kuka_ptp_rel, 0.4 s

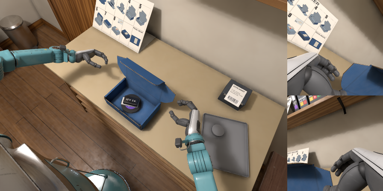R joints 53 53 -54 111 46 -20 81, 568 -117 211, 21 86 -47, 96 -9 26, 36, tips 16 22 124, 21 72 125, 4 72 125. L joints 88 66 -112 73 18 42 152, 575 323 154, 7 -98 -18, -98 -10 18, 36, tips 15 -21 124, 21 -72 125, 4 -72 125. Torso joints 291. Base. Camera 257 -188 833, 39 30 -87, 62 -79 1

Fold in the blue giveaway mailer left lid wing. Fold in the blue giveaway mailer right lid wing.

R: PTP_REL {A1 16.05, A2 1.35, A3 -20.89, A4 -10.31, A5 51.11, A6 10.57, A7 -36.27}
R: GRIP(35.9)
L: PTP_REL {A1 0.24, A2 -6.52, A3 0.19, A4 -9.76, A5 -1.23, A6 6.43, A7 2.08}
L: GRIP(36.4)
